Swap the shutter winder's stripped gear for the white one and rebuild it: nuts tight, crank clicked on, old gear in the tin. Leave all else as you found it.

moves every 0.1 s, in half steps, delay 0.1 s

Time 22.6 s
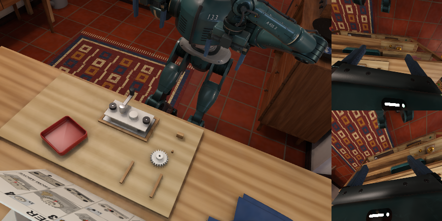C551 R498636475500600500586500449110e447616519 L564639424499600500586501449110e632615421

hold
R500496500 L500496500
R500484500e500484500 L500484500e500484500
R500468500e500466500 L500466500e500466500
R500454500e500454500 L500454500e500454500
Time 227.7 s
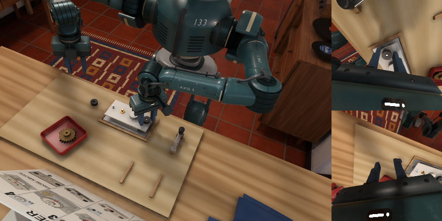C551 R438656416500600500599500515037e405610482 L502675380500600500423500437034e575613362

L500498500500388500500
L500500500500390500500
L500500500502390500500
L500500500502390500500e500488502
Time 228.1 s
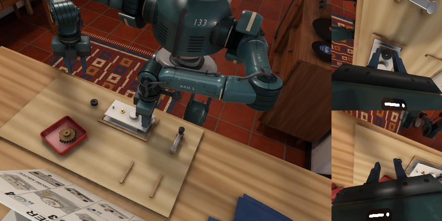C551 R438656416500600500599500515037e405610482 L502675380500600500493500400034e575611363

L500500500500390500500
L498500500500390500500
L500500502500390500500e497486503
L500500500500390500500
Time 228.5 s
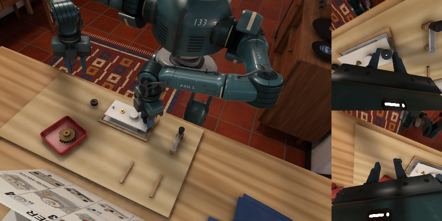C551 R438656416500600500599500515037e405610482 L501675380499600501567501426034e574608363

L500500500500390500500
L500500500500390500500e497486503
L500500500500388500500
L500500498500390500500
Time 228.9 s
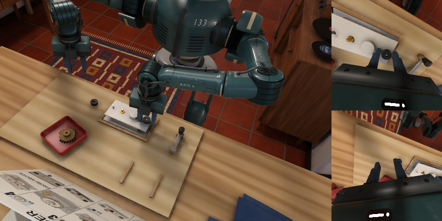C551 R438656416500600500599500515037e405610482 L501675379500600500600500498034e574605364

L500502498500390500500e499486504
L500502500500392500500
L500500500500414500500
L500498500500438500500
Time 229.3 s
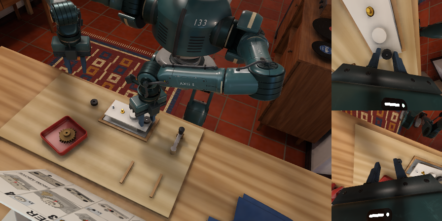C551 R438656416500600500599500515037e405610482 L502675379500600500573500569034e573603365

L500500500500466500500
L500500500500488500500
hold
L500500500500500502496
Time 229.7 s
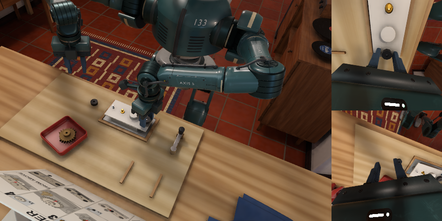C551 R438656416500600500599500515037e405610482 L502675379500600500556500583034e573602365

hold
L500500500500500500496
L500500500500500500496
L500500500500500500496
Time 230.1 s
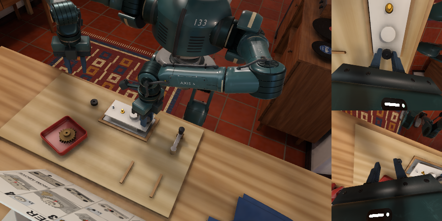C551 R438656416500600500599500515037e405610482 L502675379499600499556501583026e573602365

L500500500500500500496
hold
L500500500500500500496
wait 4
L500500500500524500500
L500500500500550500500e500500500
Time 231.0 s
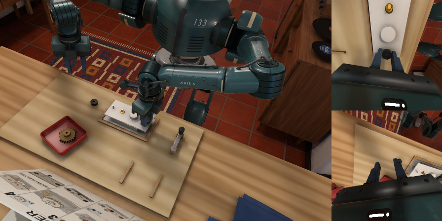C551 R438656416500600500599500515037e405610482 L502675379499600499561501579025e573603364

L500500502500578500500
L500500502500596500500
L502498502500608500500
L502498500500610500500e503512497
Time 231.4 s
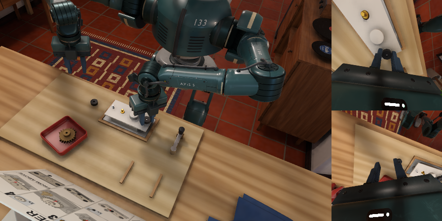C551 R438656416500600500599500515037e405610482 L502675379499600500597501525025e574605364

L502500500500610500500
L502500500500612500500
L502500500500610500500e500510498
L502500500500610500500
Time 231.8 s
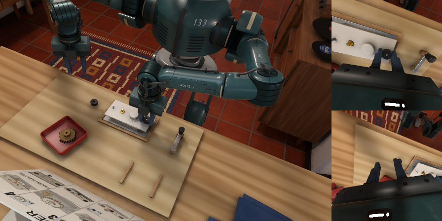C551 R438656416500600500599500515037e405610482 L501675379499600501585501447025e574608363

L502500500500610500500
L502500500500610500500e500510498
L502500500500608500500
L502500500500610500500
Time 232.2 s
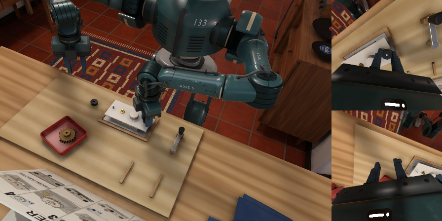C551 R438656416500600500599500515037e405610482 L501675380500600501521501402025e574610363

L502500498500610500500e502508498
L502500498500610500500
L502500498500612500500
L502500498500610500500
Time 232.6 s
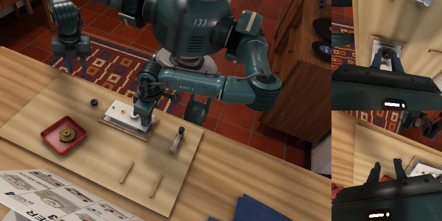C551 R438656416500600500599500515037e405610482 L501675380500600501443501418025e574612362

L502500498500610500500e504502499
L502500498500608500500
L502500498500610500500
L502500498500612500500
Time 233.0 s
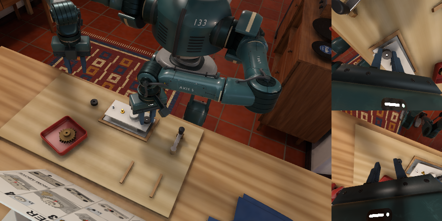C551 R438656416500600500599500515037e405610482 L502675380500600500401501483025e575614362

L500500498500610500500e498506500
L500500498500608500500
L500500498500610500500
L500500498500610500500e500502500
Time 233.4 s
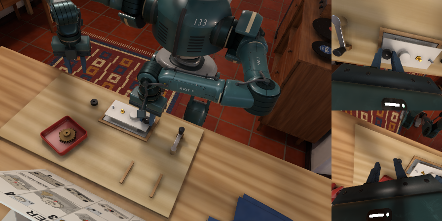C551 R438656416500600500599500515037e405610482 L502675380501600500420500560025e575616362

L500500498500610500500
L500500498500606500500
L500500498500588500500
L498500498500564500500
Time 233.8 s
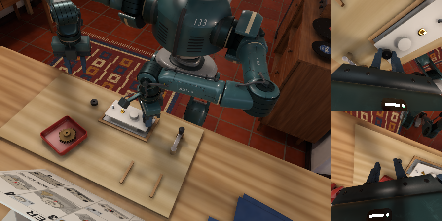C551 R438656416500600500599500515037e405610482 L502675380500600500482500598025e575617362

L498500498500534500500
hold
hold
L498500498500500502514
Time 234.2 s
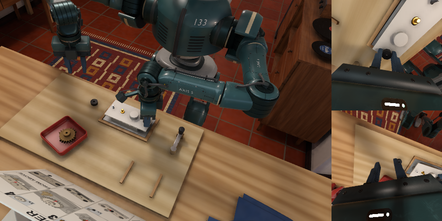C551 R438656416500600500599500515037e405610482 L502675380500600500497500600025e575618362

L498500498500500502509
hold
hold
hold
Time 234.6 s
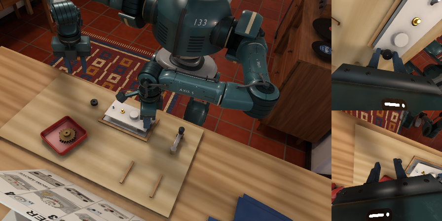C551 R438656416500600500599500515037e405610482 L502675379500600500497500600034e575618362

hold
L502500502500496500500
L502500502500478500500e498490502
L500500500500452500500
L500500500500424500500
L500500500500402500500
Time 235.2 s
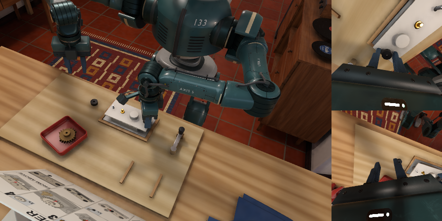C551 R438656416500600500599500515037e405610482 L502675379500600499473500596034e575616362

L500500500500392498500e496494501
L500500500500390498500
L500500500500390500500e498490502
L500500502500390500500
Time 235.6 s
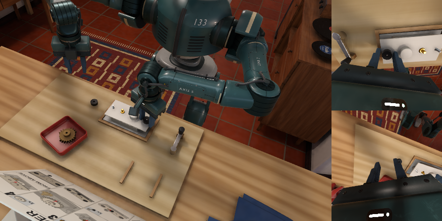C551 R438656416500600500599500515037e405610482 L502676380501600500413501549034e575615362

L500498500500390500500
L500498500500390500500e498492502
L500498498500390500500
L500500500500392500500e500486502
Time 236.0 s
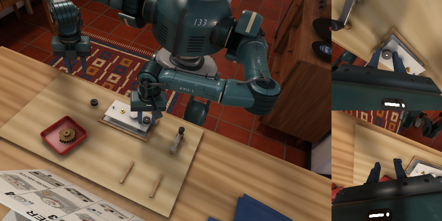C551 R438656416500600500599500515037e405610482 L502675380501600500404501471034e575614362

L500500500500390500500
L500500500500390500500
L500500500500388500500
L500500500500390500500e500488502
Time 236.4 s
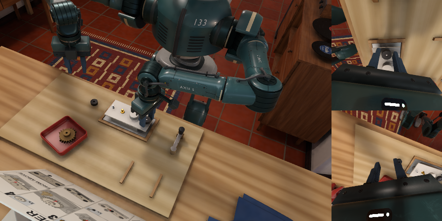C551 R438656416500600500599500515037e405610482 L502675380500600501454501411034e575612362

L500500500500390500500
L500500500500390500500
L500500500500390500500e500488502
L500500500500390500500
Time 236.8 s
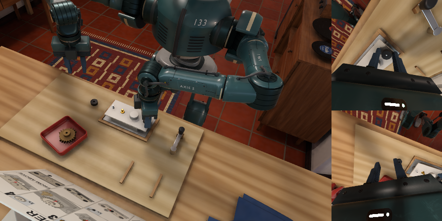C551 R438656416500600500599500515037e405610482 L501675380500600500533500406034e574610363

L500500500500392500500
L500500500502390500500e502486502
L500500500502390500500
L500500500500390500500
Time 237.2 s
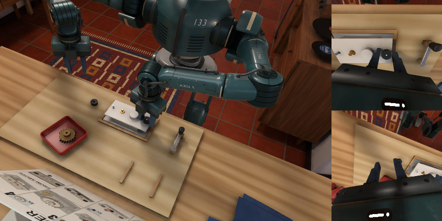C551 R438656416500600500599500515037e405610482 L502675379499600500591501458034e574607363

L500500500500390500500
L500500500500388500500e499484504
L500500500500390500500
L500498500500394500500
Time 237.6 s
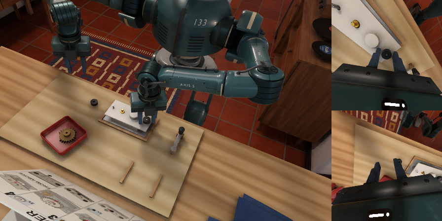C551 R438656416500600500599500515037e405610482 L502675379499600500593501537034e574604364

L500500500500412500500e499484504
L500500500500436500500
L500500500500464500500
hold
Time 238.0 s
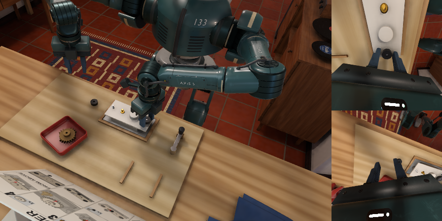C551 R438656416500600500599500515037e405610482 L502675379500600500558500582034e573602365

hold
L500498500500502500496
hold
L500500500500500500496
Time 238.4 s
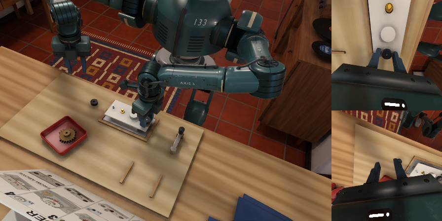C551 R438656416500600500599500515037e405610482 L502675379500600500556500583030e573602365

L500500500500500500496
L500500500500500500496
L500500500500500500496
hold
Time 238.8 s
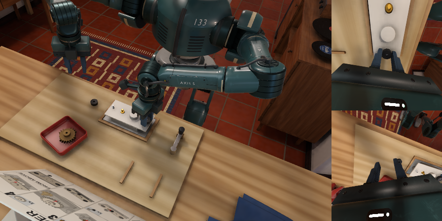C551 R438656416500600500599500515037e405610482 L502675379500600500556500583025e573602365

L500500500500500500496
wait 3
L500500500500500500505
hold
hold
L500500500500544500500
L500500500500590500500
L500500500500608500500e503512497
L500500500500600500500
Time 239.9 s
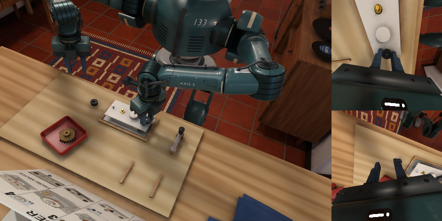C551 R438656416500600500599500515037e405610482 L502675379500600500579500561025e574604364

L500500500500564500500
L502500500500524500500
hold
hold
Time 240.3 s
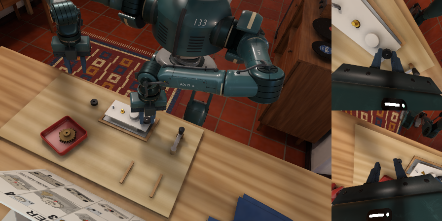C551 R438656416500600500599500515037e405610482 L502675379500600500599500517025e574605364

L502500500500544500500
L500500500500588500500e500508498
L502500500500608500500
L502500500500602500500
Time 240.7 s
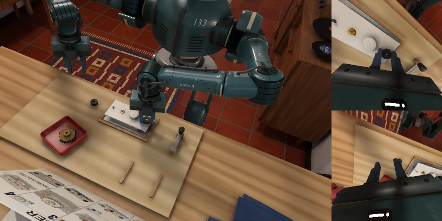C551 R438656416500600500599500515037e405610482 L501675379500600500597500476025e574607363

L502500500500564500500
L502500500500526500500
hold
hold
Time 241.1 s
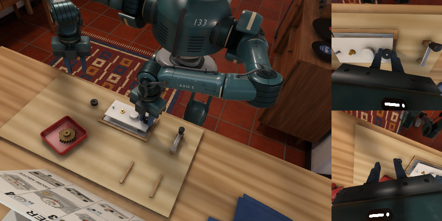C551 R438656416500600500599500515037e405610482 L501675379500600500581500441025e574608363

L502500500500542500500e504500499
L502502500500588500500
L502502500500608500500
L504502501502600500500e502508498
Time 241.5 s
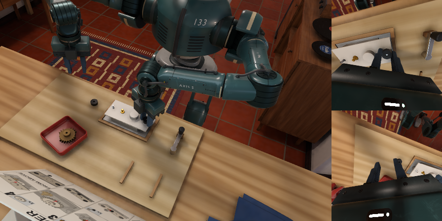C551 R438656416500600500599500515037e405610482 L501675380500600500559500419025e574609363

L504502499502564500500
L504502499500524500500
hold
hold
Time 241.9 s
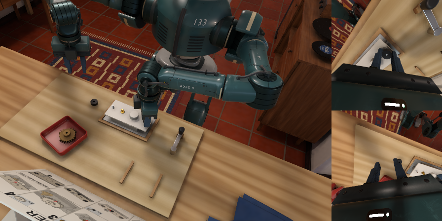C551 R438656416500600500599500515037e405610482 L501675380500600501514501401025e574610363

L502502498500544500500
L502502498500588500500
L502502498500608500500
L502502498500602500500e500502500
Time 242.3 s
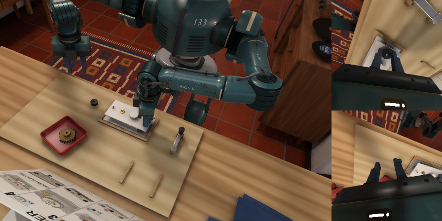C551 R438656416500600500599500515037e405610482 L501675380500600501474501403025e575612362

L502502498500568500500
hold
L500502498498506498500
hold
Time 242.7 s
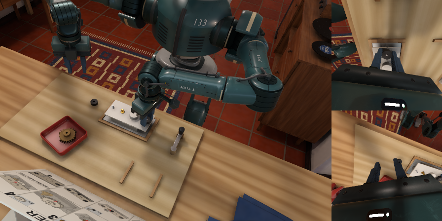C551 R438656416500600500599500515037e405610482 L501675380500600501439501421025e575612362

hold
L500502498500500500500
hold
L500502498500500500490
hold
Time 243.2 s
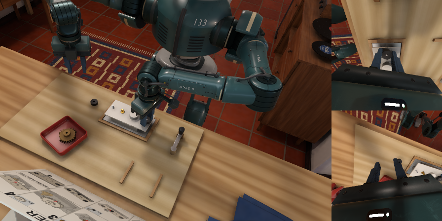C551 R438656416500600500599500515037e405610482 L501675380500600501439501421025e574612362

hold
hold
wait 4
L500500498500518500500
L500500498500534500500
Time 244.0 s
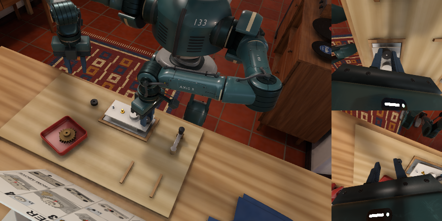C551 R438656416500600500599500515037e405610482 L501675380500600501436501423025e574612362

L500500498500528500500
L500500498500514500500
hold
hold
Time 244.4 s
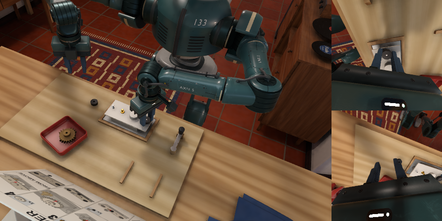C551 R438656416500600500599500515037e405610482 L501675380500600501427501432025e575613362

L502500498498520500500
L502500498498536500500
L502500500500530500500
hold
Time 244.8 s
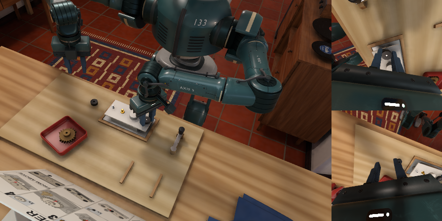C551 R438656416500600500599500515037e405610482 L502675380500600500417500444026e575613362

L500500502
hold
L500500502500506500500
L500500502500522500500
L500500502500536500500
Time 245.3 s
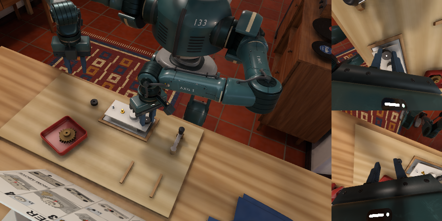C551 R438656416500600500599500515037e405610482 L502675380500600500415500447026e575613362

L500500502500528500500
hold
L502500500500504500500
hold
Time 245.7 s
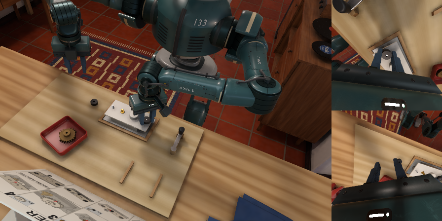C551 R438656416500600500599500515037e405610482 L502675380500600500408500460026e575614362

hold
L502500500500520500500
L502500500500536500500
L502500500500528500500
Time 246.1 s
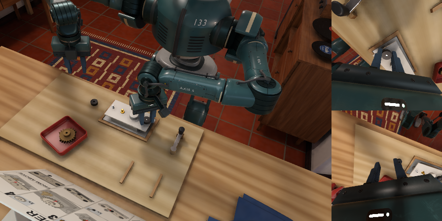C551 R438656416500600500599500515037e405610482 L502675380500600500404500472025e575614362

hold
hold
L502500500500518498500
L502500500500532498500e498492502
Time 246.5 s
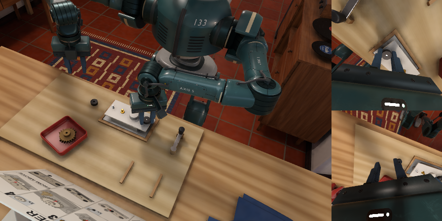C551 R438656416500600500599500515037e405610482 L502675380500600500402500480025e575615362

L502500502500526500500
hold
hold
L502500500500522500500
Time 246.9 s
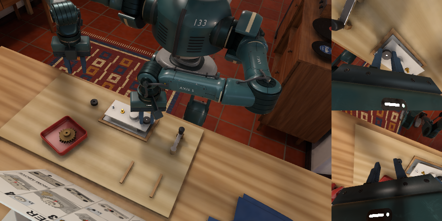C551 R438656416500600500599500515037e405610482 L502675380500600500401500489025e575614362

L502500500500536500500
L502500500500528500500
hold
hold
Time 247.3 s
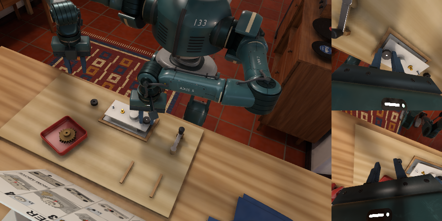C551 R438656416500600500599500515037e405610482 L502675380500600500400500505026e575614362

L502500500500504498515
L502500500500504498510
hold
L500500500
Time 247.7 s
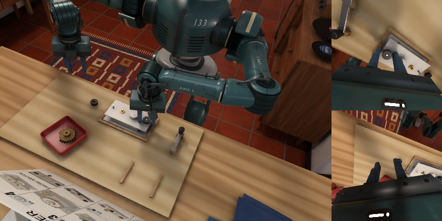C551 R438656416500600500599500515037e405610482 L502675380501600500400501506036e575614362

hold
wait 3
R500502498500498500500 L500484500500496500500
R501502496500496500500 L502468500500488500500
R503502497500494500500 L505462497500476502500
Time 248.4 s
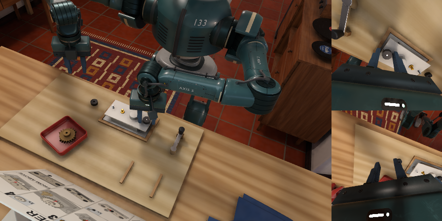C551 R438656416500600500599500516037e405610482 L502673380501600500400501504036e575613362

R505504495500494500500 L507468497500468502500
R507504495500492500500 L509476496500462500500
R506504493500492500500 L510482494500462498500
R508506493498494500500 L510486494500462500500
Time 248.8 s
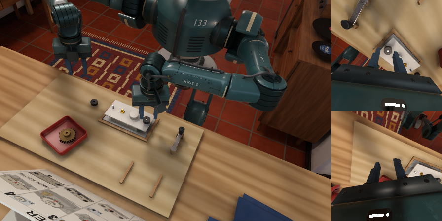C551 R440657415500600501598500522037e405610480 L503667379501600500402501480036e577610362

R508506491500494500500 L509488496500462500500
R510506492500492500500 L511488496500462500500e510484502
R510506490500492500500 L511488496500462500500
R510506490500494500500 L509488496500462500500
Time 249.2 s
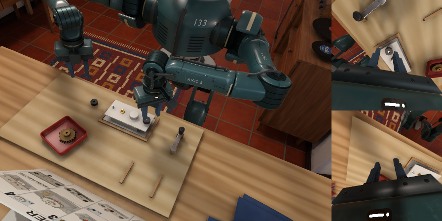C551 R441658413500600500596500527037e405610478 L506664378501600500411500454036e580607363

R508506490500494500500 L509488496500462500500
R506508491500494500500 L510488494500462500500
R508508491500494500500 L511488494500462500500
R510508492500494500500 L511488494500462500500
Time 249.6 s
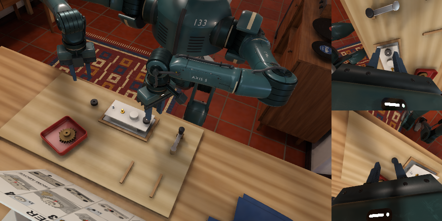C551 R443659411500600500595500531037e405610475 L507662377500600500428500431036e582605363

R510508492500494500500 L511490494500462500500
R510508492500494500500 L513490495500464500500e514486503
R510506492500494500500 L513492495500464500500e514484503
R510506492500494500500 L514494493500462500500
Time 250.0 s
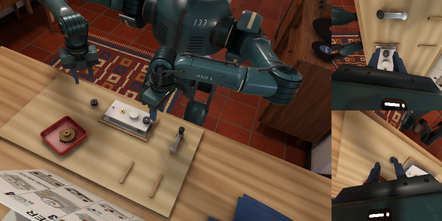C551 R445661409500600500594500535037e406610472 L510659376500600500450500414036e585603363

R508508490498494500500 L512496492502462500500
R510508490500494500500 L514496493502462500500
R510506490500494500500 L516498493500462500500
R510506492500494500500 L518498492500462500500
